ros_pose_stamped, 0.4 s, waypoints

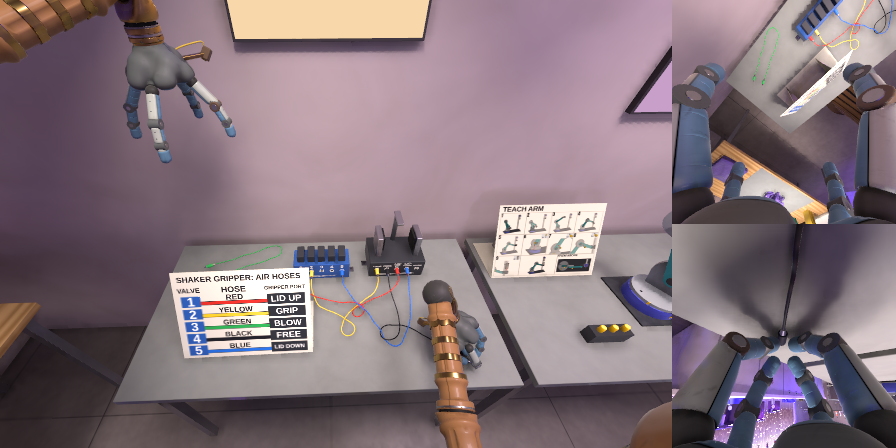R 458 -443 33, -31 -48 -82, 29 -87 40, 23, tips 0 -22 179, 22 0 179, 0 21 179, -21 0 179. L 765 336 657, 0 0 -100, 0 -100 0, 195, tips 0 110 179, 110 0 179, 0 -110 179, -110 0 179. Base. Camera 120 -2 964, 72 -3 -70, -4 -100 0
right_pose: {position: {x: 0.4578, y: -0.4428, z: 0.0333}, orientation: {x: 0.948, y: 0.104, z: -0.189, w: 0.234}}
right_gripper: {position: 0.0229}
right_thumb: {thumb_x: 0.0000, thumb_y: -0.0217, thumb_z: 0.1791}
right_index: {index_x: 0.0216, index_y: 0.0002, index_z: 0.1787}
right_middle: {middle_x: 0.0002, middle_y: 0.0208, middle_z: 0.1786}
right_ring: {ring_x: -0.0211, ring_y: -0.0001, ring_z: 0.1789}
left_pose: {position: {x: 0.7648, y: 0.3359, z: 0.6574}, orientation: {x: -1.000, y: 0.000, z: 0.001, w: 0.000}}
left_gripper: {position: 0.1954}
left_thumb: {thumb_x: 0.0000, thumb_y: 0.1098, thumb_z: 0.1788}
left_index: {index_x: 0.1098, index_y: 0.0000, index_z: 0.1788}
left_middle: {middle_x: 0.0000, middle_y: -0.1098, middle_z: 0.1788}
left_ring: {ring_x: -0.1098, ring_y: 0.0000, ring_z: 0.1788}
base: {forward: 0.0000, left: 0.0000, turn_left: 0.000}

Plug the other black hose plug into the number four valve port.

right_pose: {position: {x: 0.4571, y: -0.4418, z: 0.0285}, orientation: {x: 0.948, y: 0.104, z: -0.188, w: 0.234}}
right_gripper: {position: 0.0231}
right_thumb: {thumb_x: 0.0000, thumb_y: -0.0224, thumb_z: 0.1792}
right_index: {index_x: 0.0222, index_y: -0.0003, index_z: 0.1795}
right_middle: {middle_x: 0.0003, middle_y: 0.0214, middle_z: 0.1794}
right_ring: {ring_x: -0.0212, ring_y: -0.0001, ring_z: 0.1789}
